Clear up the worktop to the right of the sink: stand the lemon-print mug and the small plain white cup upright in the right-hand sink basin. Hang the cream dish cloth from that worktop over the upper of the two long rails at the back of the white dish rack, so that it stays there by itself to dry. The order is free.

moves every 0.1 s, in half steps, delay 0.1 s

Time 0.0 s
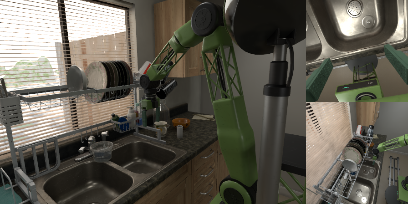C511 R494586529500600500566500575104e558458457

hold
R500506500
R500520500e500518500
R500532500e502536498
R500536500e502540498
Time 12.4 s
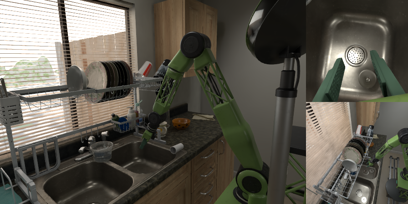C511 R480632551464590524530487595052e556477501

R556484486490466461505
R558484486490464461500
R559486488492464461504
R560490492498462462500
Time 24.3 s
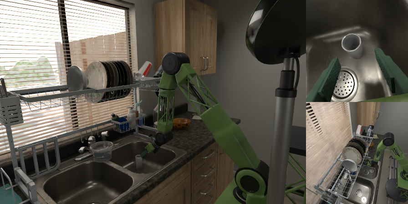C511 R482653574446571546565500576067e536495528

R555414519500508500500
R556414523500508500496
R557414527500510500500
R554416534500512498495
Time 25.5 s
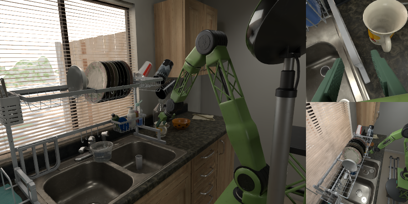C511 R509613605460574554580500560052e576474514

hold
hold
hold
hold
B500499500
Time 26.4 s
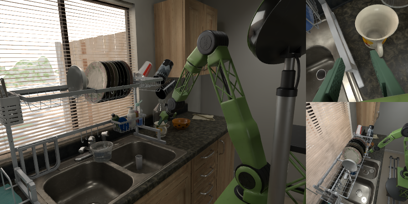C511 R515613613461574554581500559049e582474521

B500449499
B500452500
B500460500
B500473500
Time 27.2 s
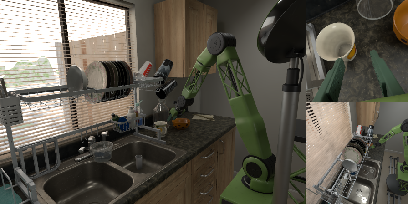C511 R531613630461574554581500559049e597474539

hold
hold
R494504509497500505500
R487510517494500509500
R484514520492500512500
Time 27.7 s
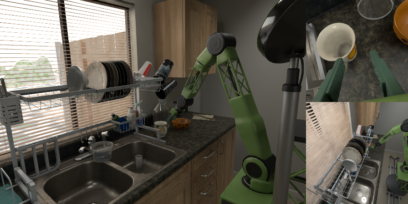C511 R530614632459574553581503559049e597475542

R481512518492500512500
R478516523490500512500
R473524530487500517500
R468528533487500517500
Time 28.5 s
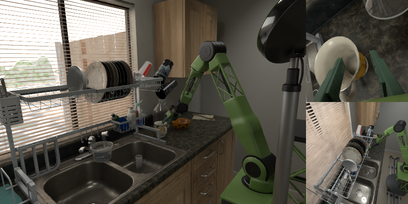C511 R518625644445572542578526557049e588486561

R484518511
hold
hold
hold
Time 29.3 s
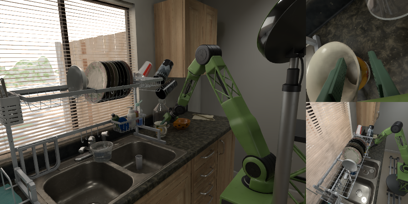C511 R515628646445572543578525557029e586488563

hold
hold
hold
hold
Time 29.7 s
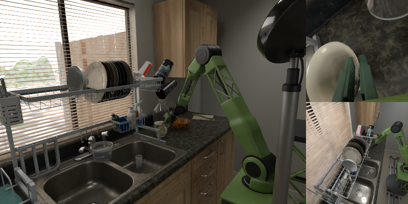C511 R515628646445572543578525558010e586488563

hold
hold
R511492482
R525482460
R535470442500498502500
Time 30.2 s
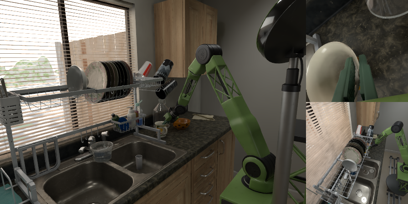C511 R518627642445572543578525558010e588486560

R540466435
R543464430498498500500
R542466428
R540468428
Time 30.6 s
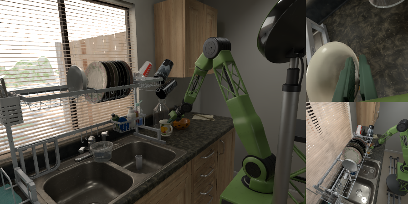C511 R527619627444572542577526559010e597477547

R534468426500496500500
R514472418500492500500
R487480409498488500500
R459492408498484500500
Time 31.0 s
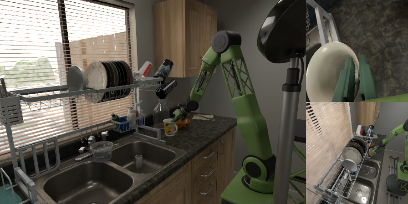C511 R530613609442572539574525563010e603471532

R436506415500482500500
R418524431500480500500
R410534441498480500500
R408540447498482500500
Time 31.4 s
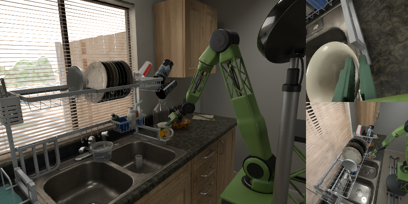C511 R514617593438572531565525572010e594473530

R408540447498482500500
R408540449498482502500
R408540451500484502500
R410540449500484500500
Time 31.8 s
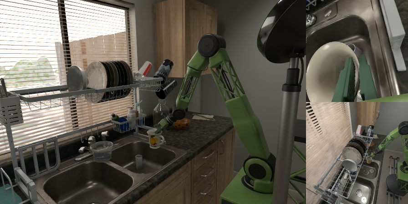C511 R494626581434572523555525580010e578479533

R410538449498484500500
R410540451498484500500
R410542451500486500500
R413546453500488502500
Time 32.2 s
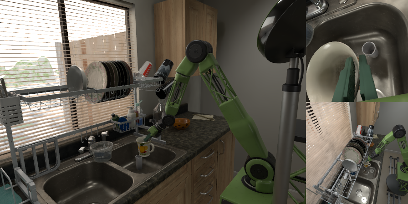C511 R474635570432572515546525585010e561486533

R415550456498488502500
R421560461498488500500
R423566465500490500500
R431572471500492500500
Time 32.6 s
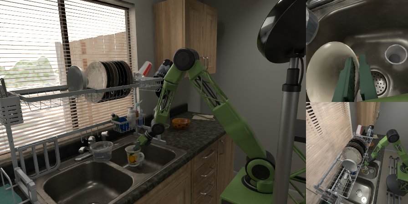C511 R456648562431572510539525589010e542497534

R440574476498492500500
R456568486
R473562495500498500500
R486550501
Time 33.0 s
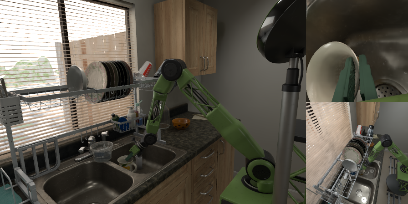C511 R446664558431572507535525590010e527510537

R493538504
R498520502
hold
hold
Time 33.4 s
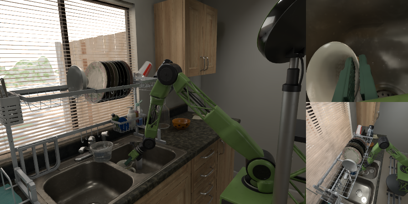C511 R445669559431572507535525590010e523514538

R500500500
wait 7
R500500500500500500532
hold
hold
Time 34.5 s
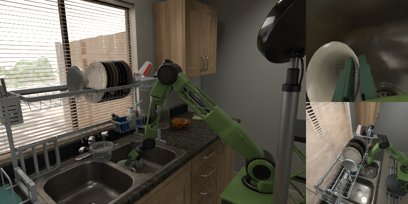C511 R445669559431572507535525590018e523514538

hold
hold
R510490498
R526476497
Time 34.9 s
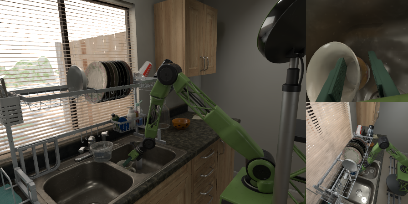C511 R445668559431572507535525590042e524513538

R543460499500502500500
R555446501500504500503
R569442508505506497500
R578444521513506495506
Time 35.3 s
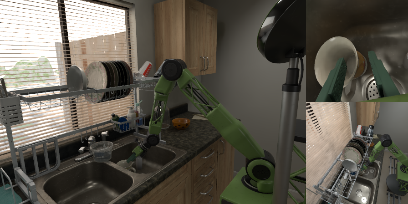C511 R455659559431572509537525590045e536502536

R584450534517508492500
R588450541520512490503
R590450543520512488500
R590452543516512489503
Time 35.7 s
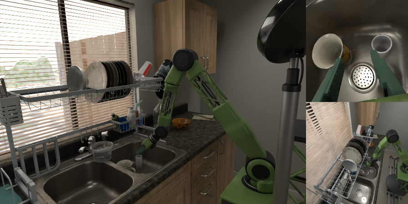C511 R474647566437574523544510589051e552491532

R593452544510516490500
R592454542502518489503
R592456540496518489500
R590456541492520489503
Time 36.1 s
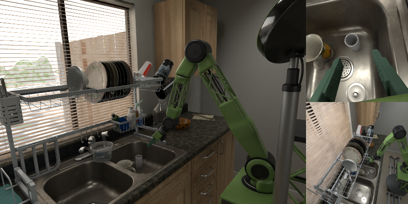C511 R495637575446577534555502584057e570481529

R592456540490520490500
R594458542490522490503
R594458540490522492500
R592456538488522492503
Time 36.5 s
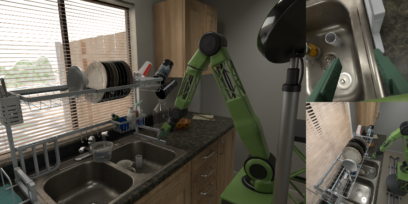C511 R515627584457583535567504574063e589473526

R592456540488522492500
R592456542488524492503
R594456542488524492500
R597456543488524492503
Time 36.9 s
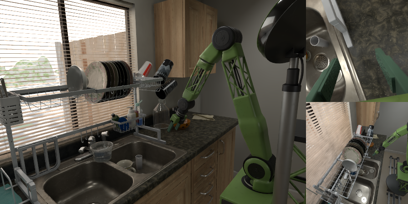C511 R535618592467588534579506561069e605468520

R594456542488526492500
R590458541489526494500
R576464533491520494500
R556474525493516495500
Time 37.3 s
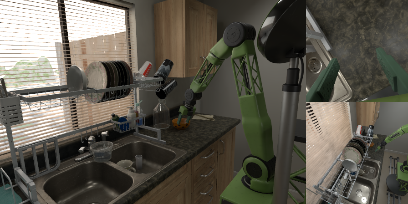C511 R555608600477592531589507545072e616465516

R534484516497510496500
R513494505500504498500
hold
hold
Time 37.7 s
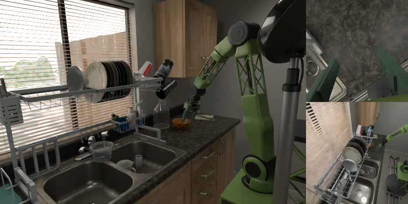C511 R561605603480593530592506540072e618465514

R500500502
B501498500
B501493500
B499485500
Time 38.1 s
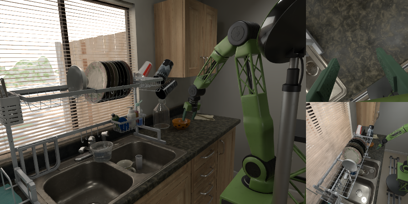C511 R561605604481593531592506540072e618465516

B500477500
B501469500
B500463500
B500457500
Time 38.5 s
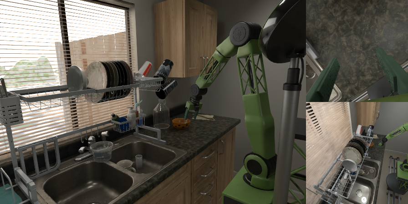C511 R569605612481593530592506540072e627465525

B500452500
B501447500
B501442500
B500439500
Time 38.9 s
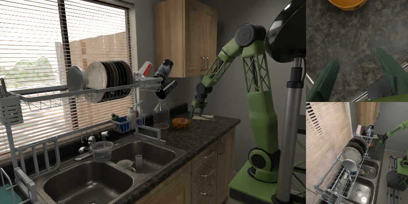C511 R583605629481593531592506540072e642465543

B500437499
B501435499
B501434500
B500434500
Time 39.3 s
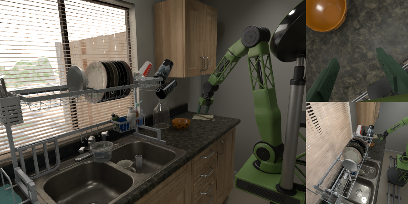C511 R602605650481593531592506539072e661465564

B500435500
B501437500
B501440500
B500443500
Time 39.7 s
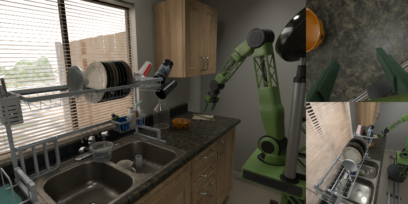C511 R621605672481593530592506539072e680465585

B501447500
B501452500
B500458500
B500464500
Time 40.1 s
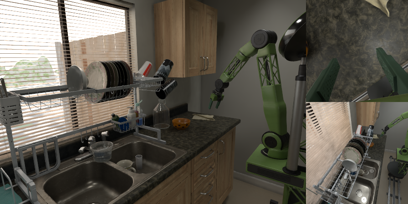C511 R636605689481593530592506539072e694465602

B500470500
B500478500
B500485500
B501493500
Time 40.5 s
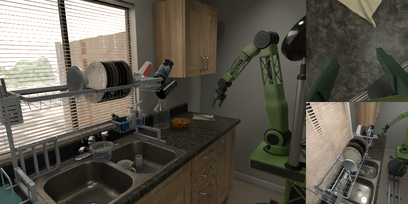C511 R644605698481593530592506539072e701465609

hold
hold
hold
hold
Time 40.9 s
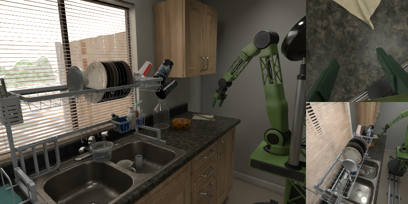C511 R644605698481593531592506539072e701465610

hold
R498502502500502500500
R491512518494510501500
R483526538488518500500
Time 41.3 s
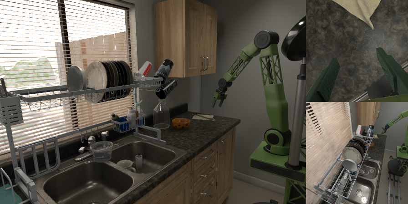C511 R644606699481593530592507538072e700465612

R471540559484530499500
R463548571480540500500
R461554577478542500500
R462554581479544498500
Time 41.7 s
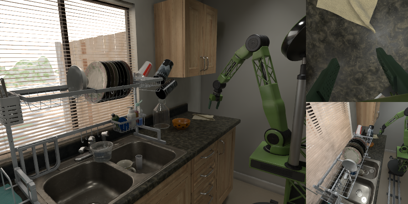C511 R637615712487597521599510513072e687473633

R461552579481544498500
R459552580481544496500
R461554577483542495500
R462556573485540495500
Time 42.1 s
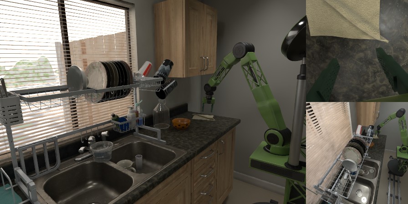C511 R629626730495600508597507478072e674485656

R473562557487532495500
R480568541491522496500
R490562522498512498500
R496548509500504500500
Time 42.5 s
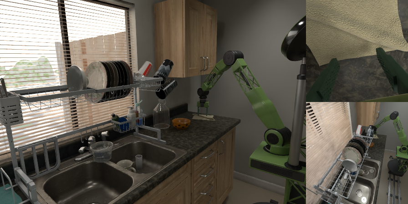C511 R623641741500600500590500457072e665497671

R500526500
hold
hold
hold
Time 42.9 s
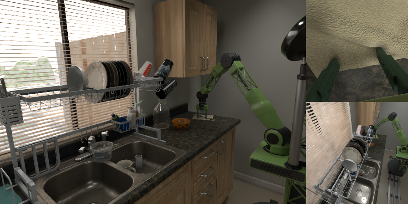C511 R623645742500600500590500456072e664499673

hold
R500502500
R500508500
R500512500
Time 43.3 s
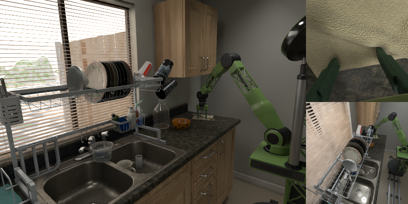C511 R623646742500600500590500456072e664499673

R500510500
R500512500500502500503
R500500500500500500503
R500498500500500500503
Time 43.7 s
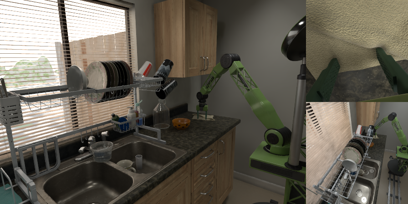C511 R623646742501600500590500456075e664499674

R500504500500500502500
hold
hold
R498502500
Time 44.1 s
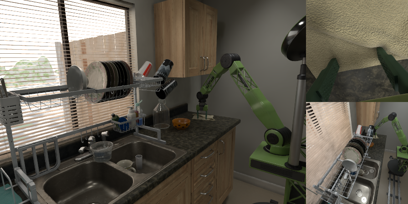C511 R623646742500600500590500456075e664499674

R498502500
R500506500
R500508500500500500490
R498508500500502500500
R498508500500504502490
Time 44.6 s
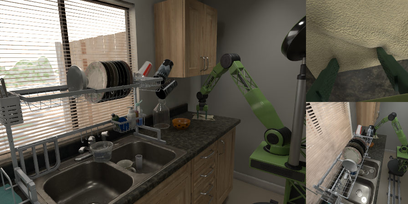C511 R623647742501600500590500456068e663499674

R500508500500504502490
R500508500500502500490
R498508500500502500490
R500508500500504502490
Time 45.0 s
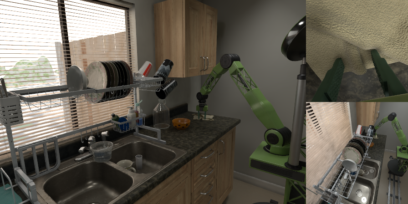C511 R623648742501600500589499454050e663500674

R500508500500504502490
R500506500500502500490
R498508500500502500490
R500506500500504500490
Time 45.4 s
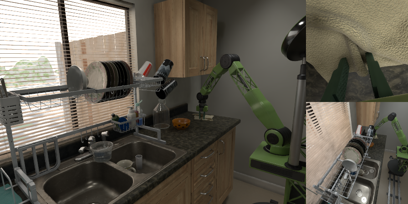C511 R623649742500600500587500452029e663500675

R500506500500504500492
R500506500500502500490
R500506500500502500491
R500504500500504500494
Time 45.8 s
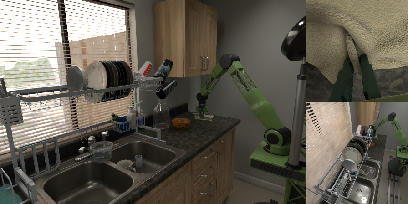C511 R623650742500600500586500450010e663501675

R500504500500504500500
hold
R500506500
hold
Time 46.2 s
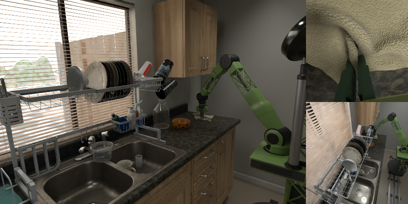C511 R623650742500600500585500448006e663501675

hold
R502482498
R505454493
R507426484502500502490
R505408473502498502500
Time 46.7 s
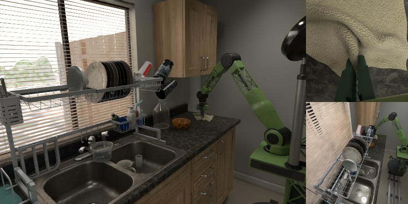C511 R624641740500600501585501448006e666495669

R499406455502494502500
R494414442505490503500
R490420431507488503500
R489422425507486505500
